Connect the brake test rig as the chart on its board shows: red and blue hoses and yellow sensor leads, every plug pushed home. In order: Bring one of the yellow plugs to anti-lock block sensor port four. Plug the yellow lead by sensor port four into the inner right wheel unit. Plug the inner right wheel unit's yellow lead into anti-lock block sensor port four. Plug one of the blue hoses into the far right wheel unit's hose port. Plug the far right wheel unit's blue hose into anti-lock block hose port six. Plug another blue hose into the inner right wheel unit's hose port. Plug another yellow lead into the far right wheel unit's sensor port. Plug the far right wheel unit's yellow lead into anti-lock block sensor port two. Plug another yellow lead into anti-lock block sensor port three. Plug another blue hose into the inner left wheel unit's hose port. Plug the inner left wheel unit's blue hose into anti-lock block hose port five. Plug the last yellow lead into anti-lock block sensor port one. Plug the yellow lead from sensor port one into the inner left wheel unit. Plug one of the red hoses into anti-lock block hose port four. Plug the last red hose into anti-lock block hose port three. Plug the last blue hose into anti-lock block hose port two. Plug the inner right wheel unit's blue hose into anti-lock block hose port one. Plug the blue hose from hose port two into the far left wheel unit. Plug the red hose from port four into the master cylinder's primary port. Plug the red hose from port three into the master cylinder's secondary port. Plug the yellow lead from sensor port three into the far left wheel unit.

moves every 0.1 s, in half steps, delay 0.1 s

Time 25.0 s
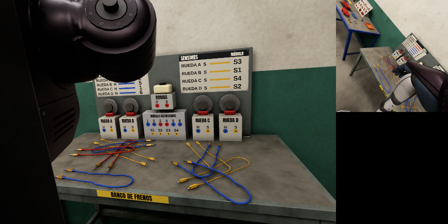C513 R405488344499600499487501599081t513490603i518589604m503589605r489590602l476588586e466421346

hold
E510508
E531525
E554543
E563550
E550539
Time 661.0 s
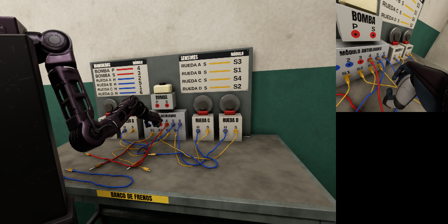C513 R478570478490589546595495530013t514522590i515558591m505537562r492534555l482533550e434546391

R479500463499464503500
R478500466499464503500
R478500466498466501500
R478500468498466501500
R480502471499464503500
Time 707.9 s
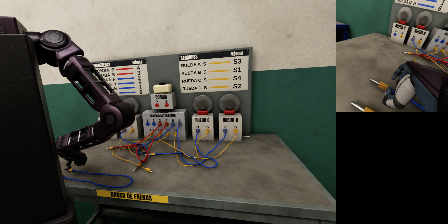C513 R389599442456589514530500596013t515522590i515558592m505537562r492534555l482533550e459534395

R498512501
R498512501
R498512501
R496512500
R496510500
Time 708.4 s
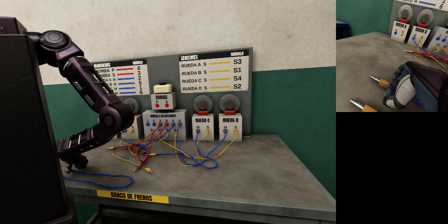C513 R389602442456589514530500596013t515522590i515558592m505537562r492534555l482533550e458534395

R496510502
R498508501
R498506501
R498504501
R498504501
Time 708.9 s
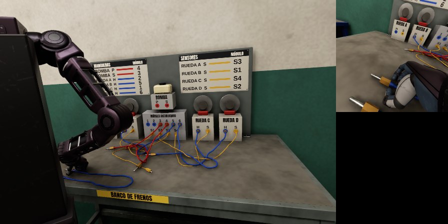C513 R389605442456589514530500596013t515522590i515558592m505537562r492534555l482533550e457535395

R498504501
R496506500
hold
R498500501
R498500501i499501500
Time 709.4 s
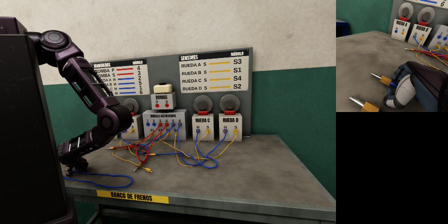C513 R389605442456589514530500596013t515522590i515557592m505537562r492534555l482533550e456536395

Rt499499500
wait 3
R499500498
hold
R500500500
R500500500
R500500500
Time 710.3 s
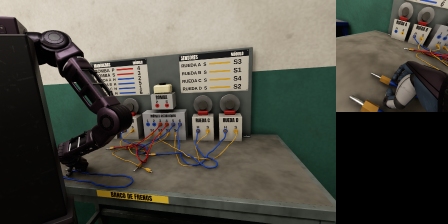C513 R389605441456589514530500596014t514521590i514558591m505537562r492534555l482533550e457535394

Ri500499500
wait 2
Rt501505500i501495500
hold
Ri501495500
Ri500495500
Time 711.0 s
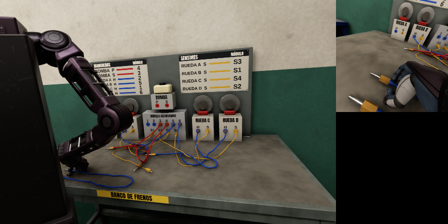C513 R389605441456589514530500596009t514524590i515554591m505537562r492534555l482533550e457535394

Rt500501500i500495500
Rt499497500i500495500
Rt500496500i501495500
Ri501495500
Ri501495500
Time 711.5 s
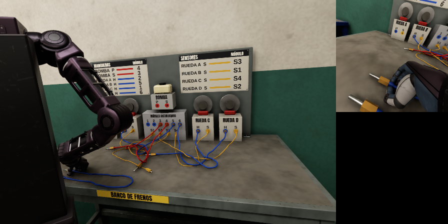C513 R389605441456589514530500596006t514524590i515548592m505537562r492534555l482533550e457535394

Rt500502500i500499499
Rt501508498i501495497m500500498r500500499l500500499
Rt501513495i502491493m500500497r500500497l500500498
R498502501t501514494i502488492
Rm500500497l501500498
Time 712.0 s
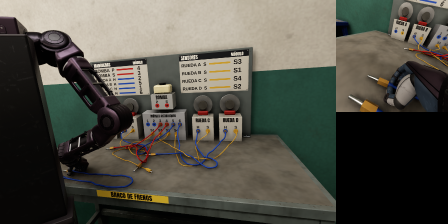C513 R389605441456589514530500596002t515526590i516544591m505537561r492534554l482533549e457535394

Rt502514493i503487492m500500497r500500498l501500498
Rr500500498
Rt502515493m500500497r500500498l500500498
Ri503487491r500500498l500500498
hold
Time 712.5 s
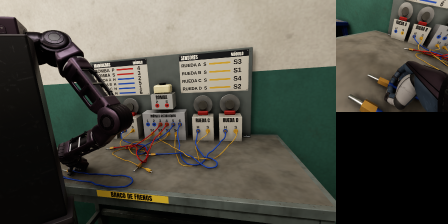C513 R390605441456589514530500596001t515527590i516543591m506537556r492534551l483533546e457535394

Rm500500498r500500498l500501498
hold
hold
Rm500501498r500501499l500501499
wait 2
R494490502
R493480505502504499500r500501499l500501499
R492468512506510498500
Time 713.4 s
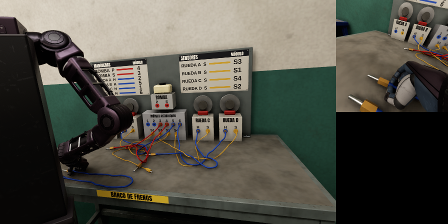C513 R390605441456589514530500596001t514527590i516543591m506538552r492535548l482534543e457535394

R491460521510516494500
R495460526510520494500
R499466530511522495500
R506472532509524496500
R512476534507524497500
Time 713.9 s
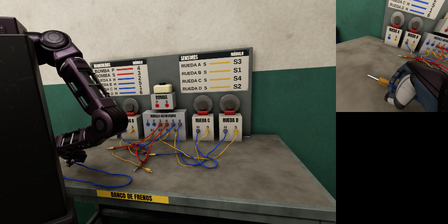C513 R389596447461589525542492590001t514527590i516543591m506538552r492536547l482535542e453536390

R515478533506524498500
R519478536506524498500
R525482535505524496500e476506484
R530486537505522496500e475506482
R535488540506522498500e471506475
